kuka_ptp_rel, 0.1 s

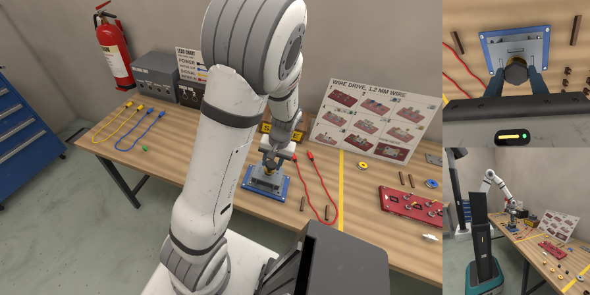R joints 100 17 126 0 36 167, -13 -398 133, 0 0 -100, 100 5 0, 42. Torso joints 490. Base. Head -64 48. Camera -42 80 720, 30 -60 -74, -90 -44 0

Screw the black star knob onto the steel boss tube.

PTP_REL {A1 0.01, A2 -0.03, A3 0.05, A4 0.02, A5 -0.09, A6 0.12}
GRIP(51.6)
